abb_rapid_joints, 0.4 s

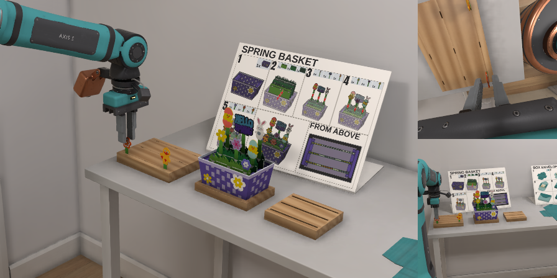R joints 28 -8 117 0 71 -95, 503 -233 74, 0 0 -100, -92 39 0, 20. Camera -977 -875 735, 89 26 -38, 29 -96 3
MoveAbsJ [27.8,-7.8,116.8,0.0,70.9,-94.8], vmax, fine, tool0;
g_MoveTo 19.9;

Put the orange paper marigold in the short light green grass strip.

MoveAbsJ [27.8,-7.7,116.7,0.0,71.0,-94.8], vmax, fine, tool0;
g_MoveTo 0.0;
